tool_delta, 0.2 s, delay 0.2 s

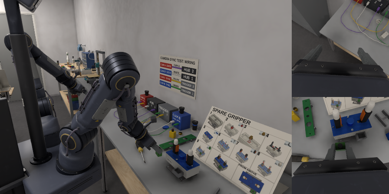R 58 513 789, 61 76 23, 35 0 -94, 29. L -441 397 1291, 35 75 57, 85 0 -53, 110. Base. Camera 1497, 0 30 95, 100 0 0

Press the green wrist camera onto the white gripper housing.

R518584506510500488471 L500500500 B500500500
